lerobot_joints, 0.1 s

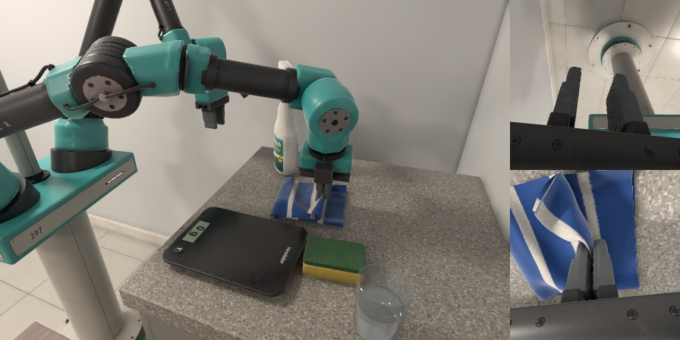R joints -18 72 38 -6 72 -69, 824 -2 45, 0 24 -97, 100 -2 -1, 3. L joints -12 21 129 -32 39 29, 480 221 92, -1 0 -100, -17 -99 0, 30. Camera 863 -576 390, -28 84 -47, 95 30 -4
{"right_j1.pos": -17.7, "right_j2.pos": 71.9, "right_j3.pos": 37.7, "right_j4.pos": -6.0, "right_j5.pos": 72.5, "right_j6.pos": -69.4, "right_grip.pos": 4, "left_j1.pos": -12.1, "left_j2.pos": 21.3, "left_j3.pos": 129.3, "left_j4.pos": -32.2, "left_j5.pos": 38.7, "left_j6.pos": 29.3, "left_grip.pos": 32}

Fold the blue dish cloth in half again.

{"right_j1.pos": -18.2, "right_j2.pos": 72.7, "right_j3.pos": 37.0, "right_j4.pos": -9.1, "right_j5.pos": 72.5, "right_j6.pos": -68.2, "right_grip.pos": 0, "left_j1.pos": -12.1, "left_j2.pos": 21.3, "left_j3.pos": 129.3, "left_j4.pos": -32.2, "left_j5.pos": 38.7, "left_j6.pos": 29.3, "left_grip.pos": 32}
